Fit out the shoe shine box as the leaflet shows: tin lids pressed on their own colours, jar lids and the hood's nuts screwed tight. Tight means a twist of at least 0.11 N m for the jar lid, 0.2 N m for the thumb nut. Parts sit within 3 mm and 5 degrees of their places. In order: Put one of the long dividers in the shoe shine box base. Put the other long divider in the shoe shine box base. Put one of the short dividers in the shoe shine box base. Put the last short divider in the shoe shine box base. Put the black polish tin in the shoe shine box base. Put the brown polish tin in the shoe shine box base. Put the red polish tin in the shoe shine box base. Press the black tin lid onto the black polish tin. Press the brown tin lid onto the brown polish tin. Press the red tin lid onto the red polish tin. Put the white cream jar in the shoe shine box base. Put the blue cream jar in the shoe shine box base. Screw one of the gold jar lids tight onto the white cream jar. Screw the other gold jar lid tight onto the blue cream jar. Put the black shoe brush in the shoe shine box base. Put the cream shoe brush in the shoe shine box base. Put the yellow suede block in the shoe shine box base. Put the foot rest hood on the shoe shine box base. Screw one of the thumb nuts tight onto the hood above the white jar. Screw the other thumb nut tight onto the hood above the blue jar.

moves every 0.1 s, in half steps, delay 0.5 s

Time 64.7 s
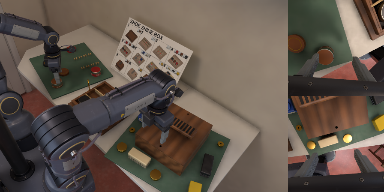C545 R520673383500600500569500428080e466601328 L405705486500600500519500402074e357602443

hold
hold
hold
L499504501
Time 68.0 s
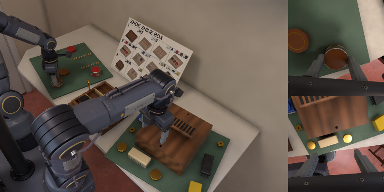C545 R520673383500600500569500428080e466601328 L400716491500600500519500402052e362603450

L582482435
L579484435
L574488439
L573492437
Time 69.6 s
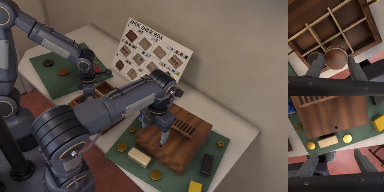C545 R520673383500600500569500428080e466601328 L453706448499600501520501402052e387603450

hold
L497500500
L499508501
L500514503499500499500
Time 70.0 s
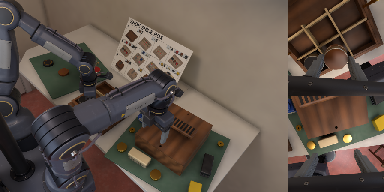C545 R520673383500600500569500428080e466601328 L453709447500600500520500402052e390604450

L500516503
L500516500
L499518499
L499518499
L497516500
L497512500500500500514
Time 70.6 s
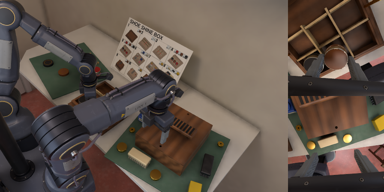C545 R520673383500600500569500428080e466601328 L453711448500600500520500402052e391604451

L497506500500500500508
hold
hold
hold
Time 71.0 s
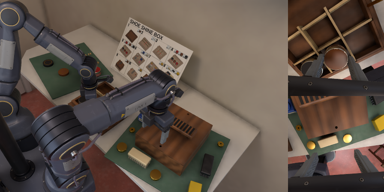C545 R520673383500600500569500428080e466601328 L454715448500600500520500402052e394605452

hold
hold
hold
L499480499
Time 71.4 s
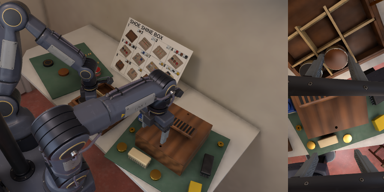C545 R520673383500600500569500428080e466601328 L454717448500600500520500402053e395606452

L499462501
L496442507
L493430518500500500513
L488426542
L486432566
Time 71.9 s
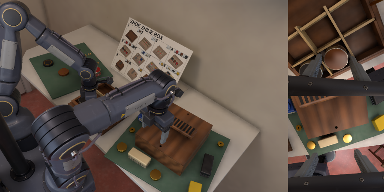C545 R520673383500600500569500428080e466601328 L453717448500600500520500402060e395606452

L485448582
L483462592
L477476597
L475488594
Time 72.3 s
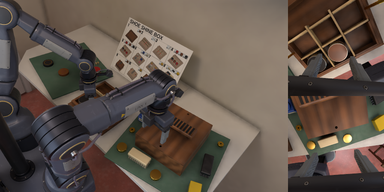C545 R520673383500600500569500428080e466601328 L453705450500600500520500402060e387603450

L477496597
L480506600
L483516597
L486526592
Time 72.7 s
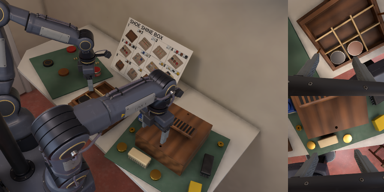C545 R520673383500600500569500428080e466601328 L450693467500600499520499402073e380603452

L486536580
L485542568
L489546549
L492550535503500500500
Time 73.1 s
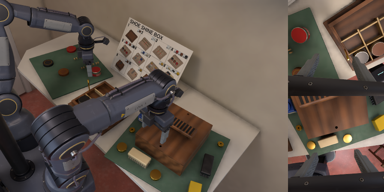C545 R520673383500600500569500428080e466601328 L445692489500600499519499402073e380606457

L494546517
L496538504
L497528500
L499520499
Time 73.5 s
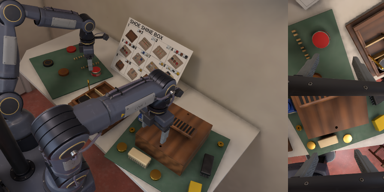C545 R520673383500600500569500428080e466601328 L442700507500600499520499402073e384611465

hold
hold
L499498499
hold
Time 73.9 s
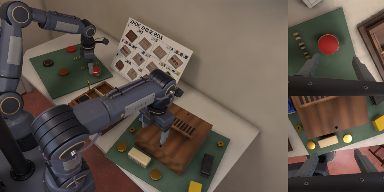C545 R520673383500600500569500428080e466601328 L441710512500600500519500402073e387614470

L500500500
L504500507
L510502516
L511504520
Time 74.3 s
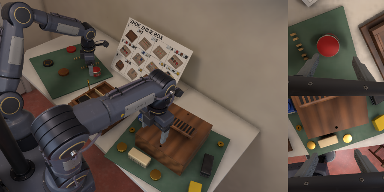C545 R520673383500600500569500428080e466601328 L441713512500600500520500402073e387615470

L512504519
L511502517
L510504516
L506510509
L501516501
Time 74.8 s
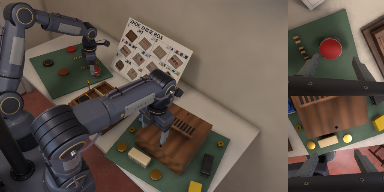C545 R520673383500600500569500428080e466601328 L443714515500600500520500402073e389616472

L499516499
L497510497
hold
hold
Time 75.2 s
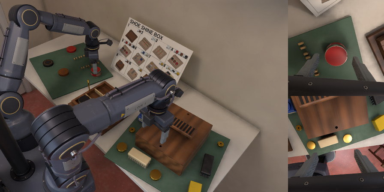C545 R520673383500600500569500428080e466601328 L446715519500600500520500402073e392619474

hold
L497498500500500500460
L497498500500500500460
L499498499500500500460
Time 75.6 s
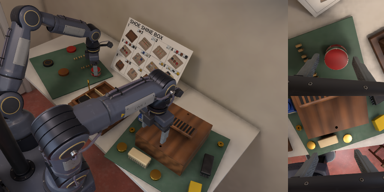C545 R520673383500600500569500428080e466601328 L446718518500600500520500402073e393621475

L499498499500500500460
L500498500500500500460
L499500499500500500490
L499500499500500500490
L499498499500500500490
hold
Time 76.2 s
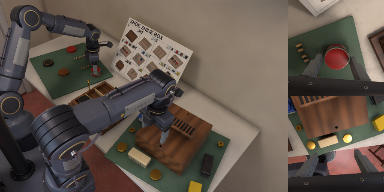C545 R520673383500600500569500428080e466601328 L445718518500600500520500402054e393621475

hold
hold
hold
L499482493
L500466486
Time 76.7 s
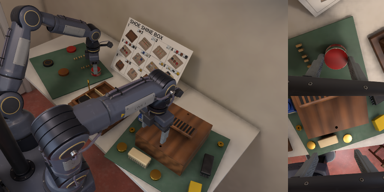C545 R520673383500600500569500428080e466601328 L446718519500600500520500402052e393621475

L506460463
L512462441
L520466420
L524470404
L524476396
L523482394
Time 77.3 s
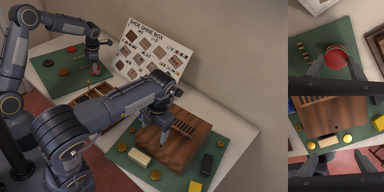C545 R520673383500600500569500428080e466601328 L446713515500600500520500402052e391617472

L524488396
L524490401499502499500
L523492397
L523492394
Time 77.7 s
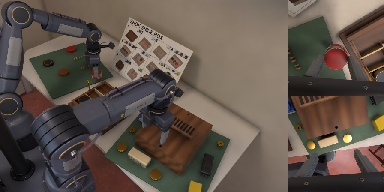C545 R520673383500600500569500428080e466601328 L451707498500600501520501402052e390612466

L524492396
L526492397
L520494406
L515496410499502501500
